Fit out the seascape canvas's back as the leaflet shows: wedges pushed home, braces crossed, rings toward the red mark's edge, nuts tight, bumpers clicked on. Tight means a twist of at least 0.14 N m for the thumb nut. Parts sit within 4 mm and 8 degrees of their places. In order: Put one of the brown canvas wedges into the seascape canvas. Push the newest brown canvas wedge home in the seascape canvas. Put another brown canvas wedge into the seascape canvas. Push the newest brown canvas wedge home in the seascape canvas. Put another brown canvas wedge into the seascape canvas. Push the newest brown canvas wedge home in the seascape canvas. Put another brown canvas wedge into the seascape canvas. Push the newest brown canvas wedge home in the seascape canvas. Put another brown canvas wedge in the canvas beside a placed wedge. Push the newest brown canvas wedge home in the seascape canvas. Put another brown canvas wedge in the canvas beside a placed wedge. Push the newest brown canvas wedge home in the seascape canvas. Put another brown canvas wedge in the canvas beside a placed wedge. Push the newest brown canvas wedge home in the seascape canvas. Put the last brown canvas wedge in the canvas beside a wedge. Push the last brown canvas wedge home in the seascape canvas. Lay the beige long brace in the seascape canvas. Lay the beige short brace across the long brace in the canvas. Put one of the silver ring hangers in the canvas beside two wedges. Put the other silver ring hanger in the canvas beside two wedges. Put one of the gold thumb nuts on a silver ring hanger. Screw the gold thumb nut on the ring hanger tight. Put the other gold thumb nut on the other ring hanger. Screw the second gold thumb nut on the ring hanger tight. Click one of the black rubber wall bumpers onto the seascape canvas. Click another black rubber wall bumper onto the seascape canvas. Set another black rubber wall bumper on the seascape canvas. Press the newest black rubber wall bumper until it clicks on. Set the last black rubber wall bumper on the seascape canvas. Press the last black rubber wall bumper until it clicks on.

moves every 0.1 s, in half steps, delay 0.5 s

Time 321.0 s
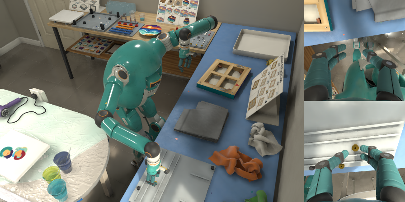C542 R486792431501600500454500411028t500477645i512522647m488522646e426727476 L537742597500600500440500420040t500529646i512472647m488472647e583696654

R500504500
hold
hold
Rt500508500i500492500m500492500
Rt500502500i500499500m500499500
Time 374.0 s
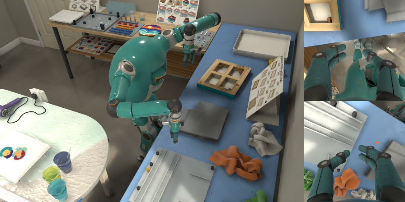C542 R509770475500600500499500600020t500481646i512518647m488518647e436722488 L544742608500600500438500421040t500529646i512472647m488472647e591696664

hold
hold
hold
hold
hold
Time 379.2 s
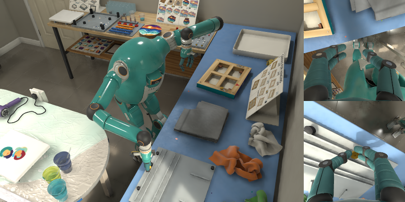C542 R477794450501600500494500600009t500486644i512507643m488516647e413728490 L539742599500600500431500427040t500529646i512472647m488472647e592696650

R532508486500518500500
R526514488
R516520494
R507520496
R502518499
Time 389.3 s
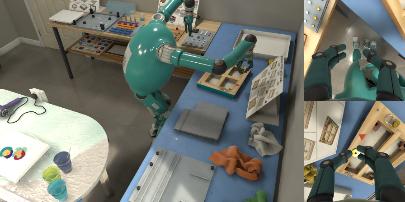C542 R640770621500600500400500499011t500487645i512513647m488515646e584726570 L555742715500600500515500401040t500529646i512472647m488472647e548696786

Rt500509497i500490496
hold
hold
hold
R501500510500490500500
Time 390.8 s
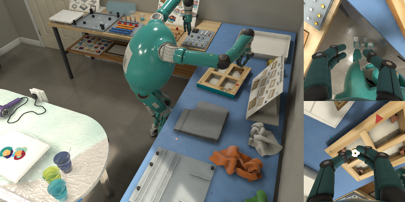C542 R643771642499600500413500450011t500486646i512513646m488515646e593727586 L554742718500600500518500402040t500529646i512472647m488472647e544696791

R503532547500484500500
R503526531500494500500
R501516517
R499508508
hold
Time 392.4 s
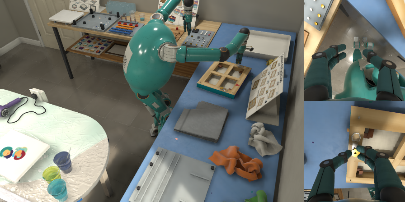C542 R647786671500600499461499408011t500486645i512513646m488515647e598733615 L554742718500600500518500402040t500529646i512472647m488472647e544696791

hold
R498502501
R497504503497500500500
R496504501496500498500
R497504503
R498504501499500498500
R498504501
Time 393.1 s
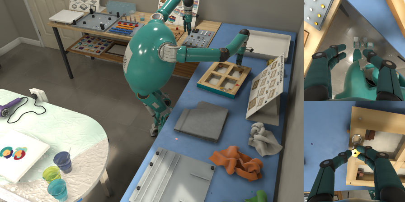C542 R647788671501600499461500408011t500486645i512513646m488515647e598734615 L554742718500600500518500402040t500529646i512472647m488472647e544696791

R497504500
R500506500
R502504499
R500502500
R500502500t500511495i500493497m500493497
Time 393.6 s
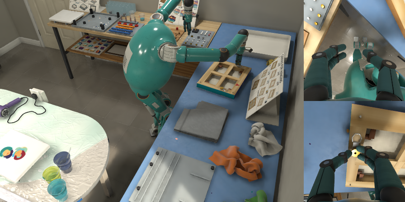C542 R646789672502600497461498408011t500486645i512513646m488515647e598734616 L554742718500600500518500402040t500529646i512472647m488472647e544696791

hold
hold
hold
R502502499504506502500
R502504499505514503500
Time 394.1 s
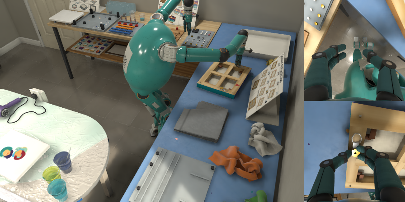C542 R646790672502600497461498408011t500486645i512513646m488515647e598735616 L554742718500600500518500402040t500529646i512472647m488472647e544696791

R502504499504530502500
R500502500503550500500
R502500499500574500500
R502500499500594500500
R502502499499600498500
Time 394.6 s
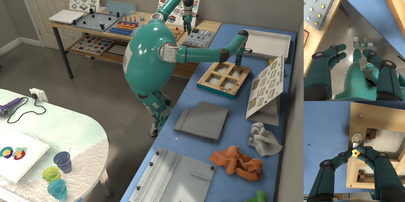C542 R646791672501600499458499409011t500487645i512513646m488515646e598735615 L554742718500600500518500402040t500529646i512472647m488472647e544696791

R502502499499602498500
R502500499500604500500
R500500500500604500500
R500502500499604498500
R500502500500604497500
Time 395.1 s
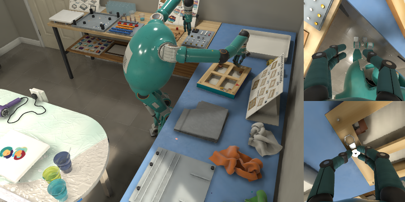C542 R647791671500600500411500454011t500487645i512513646m488515646e598736615 L554742718500600500518500402040t500529646i512472647m488472647e544696791

R500502500500602497500
R500502500499602498500
R501502502500604500500e498516504
R501502502500604500500
R500502500499602498500
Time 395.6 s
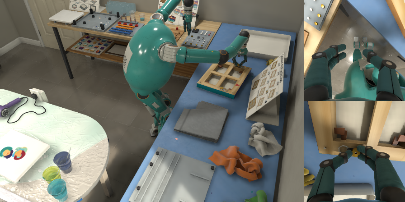C542 R647791671500600500413500549010t500487645i512514646m488515646e598737615 L554742718500600500518500402040t500529646i512472647m488472647e544696791

R500502500499596498500
R500502500499560498500
R503502500500522500500
hold
hold
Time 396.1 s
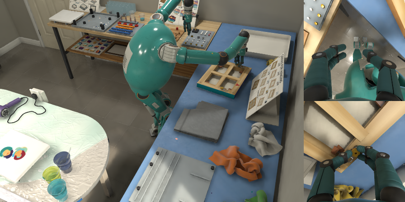C542 R646791670499600500492500600010t500487645i512513646m488515646e597740615 L554742718500600500518500402040t500529646i512472647m488472647e544696791

R503500500t500507497i500494498m500494498
R501498502t500502499i500498499m500498499
R501492502t500499500i500501500m500501500
R502486499499492498500t500498500i500502500m500502500
R502486499502450499500t500498500i500503500m500503500
R502496499501408502500t500497500m500502500
R503502500501390502500t500497500i500503500
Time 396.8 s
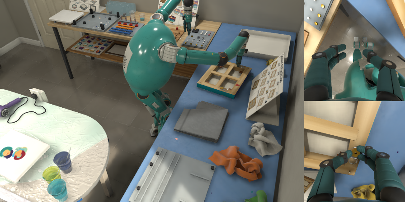C542 R646791670499600500529500596011t500486645i512513646m488515646e597742615 L554742718500600500518500402040t500529646i512472647m488472647e544696791

R503500500500386500500
R501498502500386500500
R501500502501386502500t500499500
R501502502501384502500
R501500502500386500500m500501500
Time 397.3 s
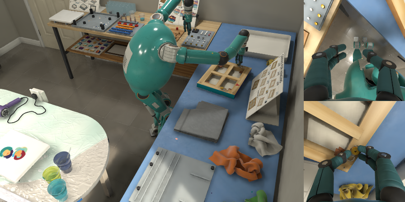C542 R646789670500600500493500600017t500483645i512516646m488517646e598739615 L554742718500600500518500402040t500529646i512472647m488472647e544696791

R501498502500386500500
R500500503500386500500
R500500503501386502500
R498500501500386503500
R498500501500386500500
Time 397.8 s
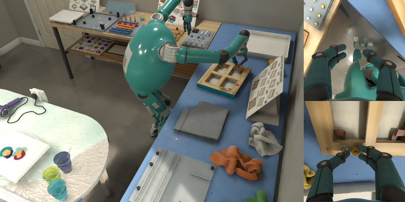C542 R647789671500600500408500539020t500481645i512518646m488518646e598737614 L554742718500600500518500402040t500529646i512472647m488472647e544696791

R498500501500384500500
R498500501500386500500
R498500501501386502500
R499500498500384503500
R499500498500386500500
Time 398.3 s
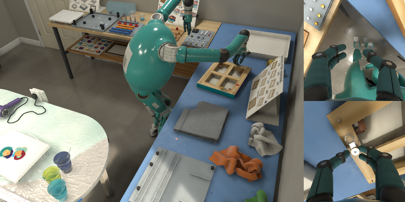C542 R647789671499600500422500437021t500481645i512518646m488518646e598734615 L554742718500600500518500402040t500529646i512472647m488472647e544696791

R499500498501386502500
R497500497500386503500
R499500498501386502500
R499500498501386502500
R499500498500386500500
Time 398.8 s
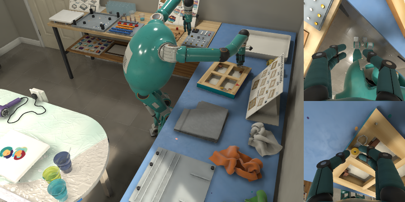C542 R646789672500600500521500402021t500481645i512518646m488518646e598733614 L554742718500600500518500402040t500529646i512472647m488472647e544696791

R500500500500386500500
R502500499501386502500
R502500499501394502500
R500500497500434500500
hold
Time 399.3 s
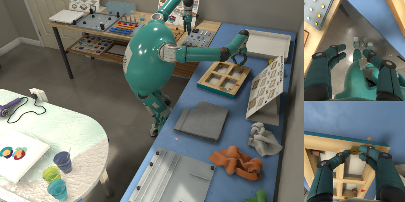C542 R646789671499600500596501474021t500481645i512518646m488518646e599732613 L554742718500600500518500402040t500529646i512472647m488472647e544696791

hold
hold
R500500503t500504500i500496500m500496500
R498502504
Rt500504500
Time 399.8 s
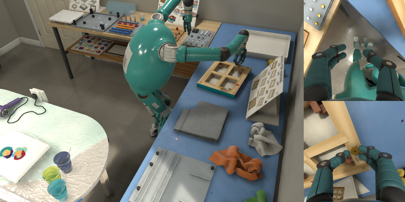C542 R646789671500600500579500562021t500481645i512518646m488518646e599731613 L554742718500600500518500402040t500529646i512472647m488472647e544696791

Rt500504500i500496500m500496500
Rt500504500i500496500m500496500
Rt500504500
R500502500t500504500i500496500m500496500
R500504500500506500500t500499500i500496500m500501500
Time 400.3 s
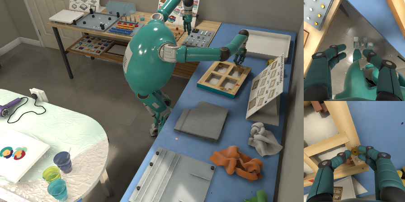C542 R645789671500600500578500563014t500484645i512515646m488516646e599731613 L554742718500600500518500402040t500529646i512472647m488472647e544696791

R500506500500548500500i500496500
R500510503500592500500i500495500
R498508501500612500500t500506498i500497499m500496499
R500508500500616500500t500507498i500500499m500495499e498514504
R500508500497618500500
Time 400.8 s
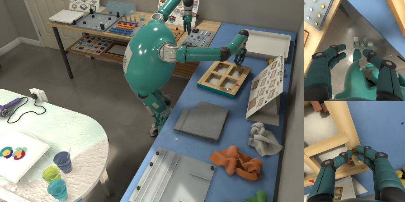C542 R645789671500600500578500562006t500488645i512511646m488512647e599731613 L554742718500600500518500402040t500529646i512472647m488472647e544696791

R500508500497618500500i500498499
R500508500500616500500
R500508500500616500500
R499508498500618500500
R499508498499616498500
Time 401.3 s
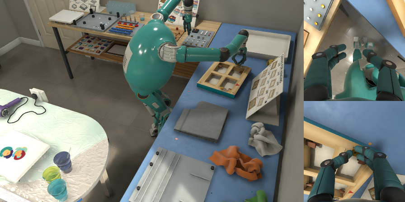C542 R646789672500600501598500478005t500489645i512508646m488513646e598732614 L554742718500600500518500402040t500529646i512472647m488472647e544696791

R497508500498616501500
R498508501498616501500
R498510501500616500500
R497510503499616498500t500503499i500496498m500494498
R497510503500618500500
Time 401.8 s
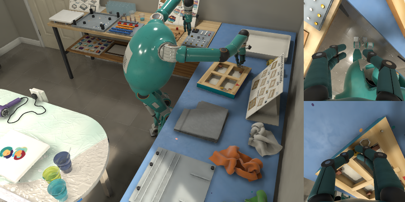C542 R646789672500600501524500403003t500491644i512509646m488513647e598733615 L554742718500600500518500402040t500529646i512472647m488472647e544696791

R497510503500618500500t500504499i500495498m500493498e498518501
R497510503500616500500t500505498i500494498m500492497
R498510504500616500500
R498510504500614500500t500507497i500493497m500491497
R498510504500616500500
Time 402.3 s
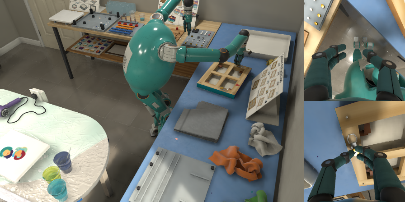C542 R647789671500600500424500435002t500492643i512509646m488513647e598734615 L554742718500600500518500402040t500529646i512472647m488472647e544696791

R498510504500618500500t500508496i500492496m500490496
R498510504499618498500t500509496i500491496m500489496
R500510503499616498500t500510496
R500510503502616499500t500511495i500490496m500488496
R500510503502616499500
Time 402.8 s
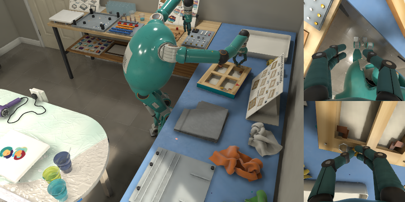C542 R646789671500600500408500538001t500492644i512509646m488512646e598737615 L554742718500600500518500402040t500529646i512472647m488472647e544696791

R500510503500608500500t500513494i500489495m500487495e497520505
R501510502500568500500
R500510500500524500500t500515493i500488494m500486494
hold
Rt500516491i500487493m500485493
